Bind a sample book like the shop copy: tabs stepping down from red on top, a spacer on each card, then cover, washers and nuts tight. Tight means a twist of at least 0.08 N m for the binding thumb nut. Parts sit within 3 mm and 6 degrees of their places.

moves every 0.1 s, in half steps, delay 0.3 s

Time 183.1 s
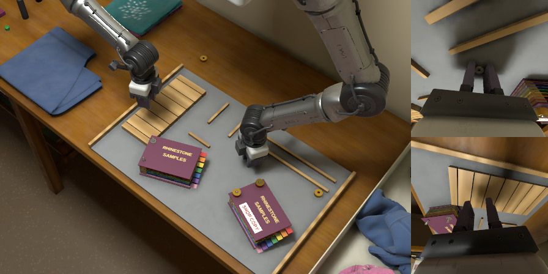C554 R457818509500600500530500595026e400732553 L534839472501600499534499406017e589736453

hold
L496484502
L486464501500504500500
L456448493500522500500
L421442484500542500500e465510452
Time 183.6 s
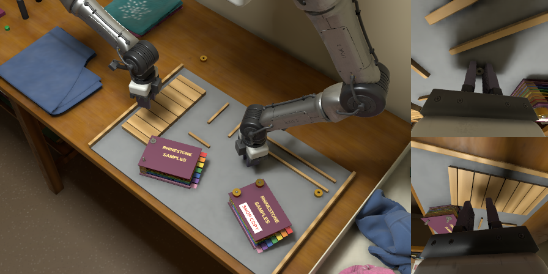C554 R457818509500600500530500595026e400732553 L534839472500600500534499406017e589736453

L391442481500558500500
L376448479500566500500
L367456478500570500500
L363462476500572500500
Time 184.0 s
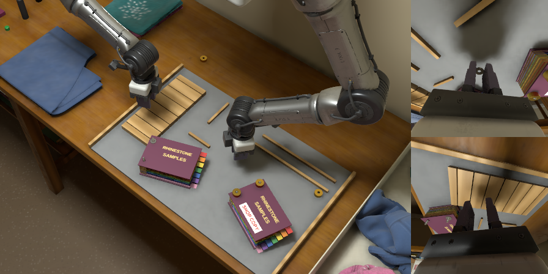C554 R457818509500600500530500595026e400732553 L522828470500600499514499401016e588736447

L360468479500572500500
L359474483500572500500
L366482487501570498500
L376492491500568500500
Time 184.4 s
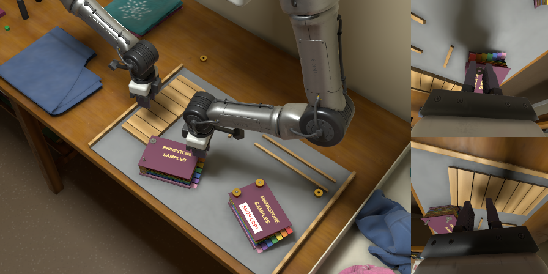C554 R457818509500600500530500595026e401732553 L494818465500600499463499407016e567742437

L397506494500552500500
L422516499500536500500
R502500501 L456522500500520500500
L483524502
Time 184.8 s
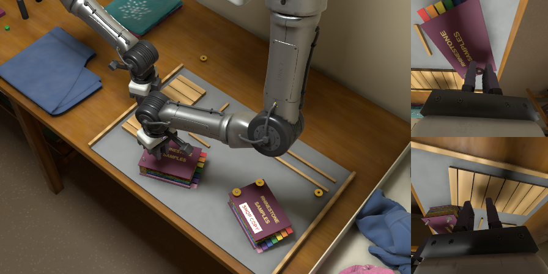C554 R457818509500600500530500595026e401732553 L467816463500600499423499436016e539743430

L499516502
L502506501
hold
hold
